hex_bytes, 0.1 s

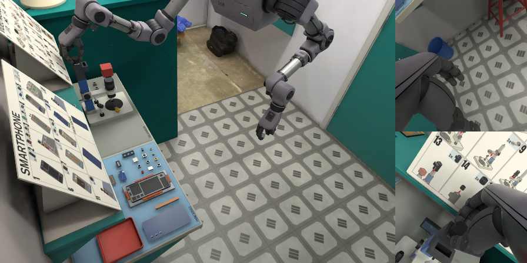R -481 680 1025, 1 100 -1, -84 0 -54, 20, tips 15 30 125, 22 65 125, 5 65 125, -12 43 56, -28 40 51. L 380 958 911, 31 94 16, 73 -34 60, 79, tips 15 0 124, 25 -93 125, 5 -94 126, -11 -40 66, -27 -38 59. Base. Camera 1857, 4 73 68, 100 -5 0

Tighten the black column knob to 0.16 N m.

80980C7FF7F67F5A83F1A8008008008008008008008008008008008008008008008008008008008008002DF800800800800800800800800800800800800800800800800800800
